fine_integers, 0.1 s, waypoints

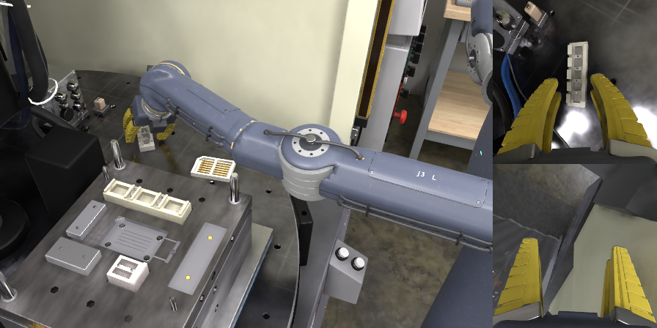R 429 -639 344, 0 0 -100, 0 100 0, 110. L 815 -232 29, 39 -39 -84, -88 -42 -21, 55. Camera 533 632 750, 3 -73 -69, -100 -4 0
42901,-63873,34365,8,31410,-4,11012,81540,-23207,2850,24146,-16261,8521,5508

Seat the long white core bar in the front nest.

42891,-63889,34365,10,31409,-3,11014,81552,-23254,2513,24151,-16257,8526,5443
